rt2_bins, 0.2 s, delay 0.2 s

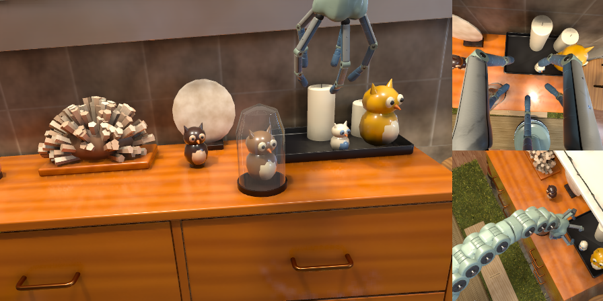R 600 -446 1018, 32 -31 -90, -94 4 -35, 89, tips 0 -57 192, 45 -15 191, 28 39 192, -28 39 191, -48 -16 192. Camera 222 229 1152, 67 -65 -36, -72 -69 -7

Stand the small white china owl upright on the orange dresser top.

0 128 111 104 128 128 127 157 128 131 128 124 129 127 126 125 127 130 125 127 133 129 127
